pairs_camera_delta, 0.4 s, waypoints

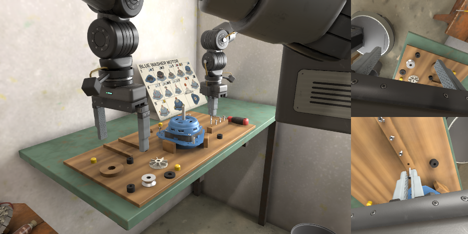R 151 -20 1083, 1 95 32, 59 26 -77, 8. L -115 47 567, 1 95 32, -84 -16 51, 110. Base. Camera 430, -1 -95 -32

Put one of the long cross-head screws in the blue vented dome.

R: position x=-54 y=-17 z=-107 rotation rx=+0.1 ry=+20.0 rz=+6.5 grip=-3 | L: position x=+0 y=+0 z=+0 | base forward=+0 left=+0 turn_left=+0.0
